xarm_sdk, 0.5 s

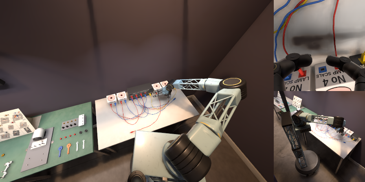R 746 -57 977, 18 12 -98, -13 99 10, 28, tips 0 -27 158, 30 125 157, 0 24 160, -30 122 159. Base. Head 6 53. Camera 14 210 1988, 60 6 -80, 10 -100 0
arm.set_servo_cartesian([745.6, -57.0, 977.3, 174.4, 10.9, -173.5])
arm.set_gripper_position(155)
arm.move_thumb(0.0, -26.9, 157.9)
arm.move_index(30.3, 125.1, 156.5)
arm.move_middle(0.0, 24.1, 160.3)
arm.move_ring(-30.3, 122.1, 159.4)
base.move(0.0, 0.0, 0.0)
head.move(5.6, 52.8)

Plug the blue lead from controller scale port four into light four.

arm.set_servo_cartesian([725.6, -176.1, 973.2, 172.2, 11.7, -204.7])
arm.set_gripper_position(156)
arm.move_thumb(0.0, -27.6, 157.8)
arm.move_index(30.3, 125.5, 156.1)
arm.move_middle(0.0, 24.2, 160.4)
arm.move_ring(-30.3, 126.1, 155.4)
base.move(-0.1, 0.0, 0.0)
